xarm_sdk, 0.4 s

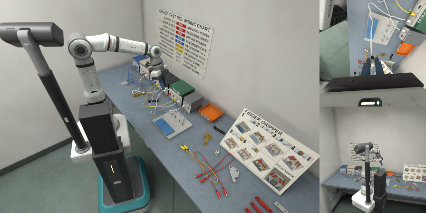R 56 -389 370, -27 -22 -94, 65 -76 0, 13. Base. Camera -780 -143 1015, 71 -19 -68, -25 -97 1
arm.set_servo_cartesian([56.3, -388.8, 370.4, -179.7, 20.2, 40.6])
arm.set_gripper_position(98)
base.move(0.0, 0.0, 0.0)

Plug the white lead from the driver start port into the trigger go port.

arm.set_servo_cartesian([100.5, -464.7, 302.6, -179.8, 19.8, 63.5])
arm.set_gripper_position(3)
base.move(0.1, 0.0, 0.0)
